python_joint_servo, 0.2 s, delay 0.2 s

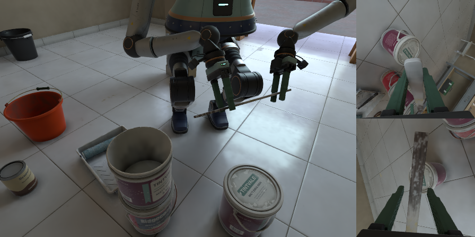R joints 19 22 -55 115 0 -78 -45, 433 -50 458, 62 16 -77, -74 -20 -64, 50. L joints 64 57 -119 126 -15 -50 34, 388 153 448, 67 -32 -66, 73 19 65, 27. Torso joints 6. Camera 916 -275 819, -77 11 -62, 14 99 0
right.servo_j([0.326, 0.383, -0.957, 2.007, 0.008, -1.364, -0.781])
right.gripper.move(0.050)
left.servo_j([1.109, 0.999, -2.078, 2.208, -0.258, -0.874, 0.592])
left.gripper.move(0.027)
torso.move(0.006)

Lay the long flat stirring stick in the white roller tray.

right.servo_j([0.326, 0.383, -0.956, 2.007, 0.010, -1.363, -0.781])
right.gripper.move(0.000)
left.servo_j([1.109, 1.000, -2.077, 2.208, -0.260, -0.872, 0.594])
left.gripper.move(0.001)
